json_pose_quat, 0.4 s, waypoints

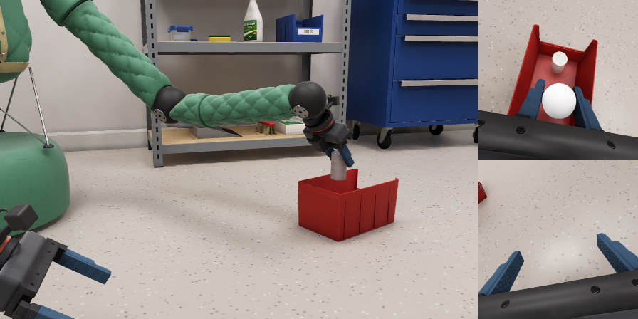R 816 -270 117, 61 57 -55, 61 -78 -13, 110. L 936 451 183, 25 57 -78, 91 -41 0, 39. Camera 1250 -625 426, -49 85 -21, 87 50 -1
{"right": {"position": [0.816, -0.270, 0.117], "rotation": [0.208, -0.842, -0.256, -0.426], "gripper": 0.110}, "left": {"position": [0.936, 0.451, 0.183], "rotation": [0.181, -0.791, -0.513, -0.278], "gripper": 0.039}}

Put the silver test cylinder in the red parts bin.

{"right": {"position": [0.816, -0.271, 0.116]}, "left": {"position": [0.954, 0.492, 0.106], "rotation": [0.179, -0.792, -0.513, -0.278], "gripper": 0.030}}
